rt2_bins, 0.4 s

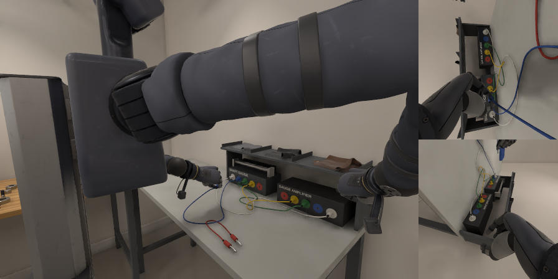R 602 -319 169, 79 0 -62, 0 100 0, 12, tips 14 28 124, 15 66 125, 7 43 74, -10 40 66, -22 39 60. L 424 153 96, 58 49 -65, -71 69 -12, 2, tips 14 -36 124, 16 -59 126, 7 -45 63, -10 -43 56, -22 -42 51. Base. Camera -24 -542 432, 51 85 -15, 86 -52 -2

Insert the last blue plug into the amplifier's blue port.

0 128 128 128 128 128 128 222 128 128 128 128 128 128 128 128 128 128 128 128 128 128 128 145 97 130 126 123 108 255 128 128 128 128 128 128 128 128 128 128 128 128 128 128 128 128 128 128
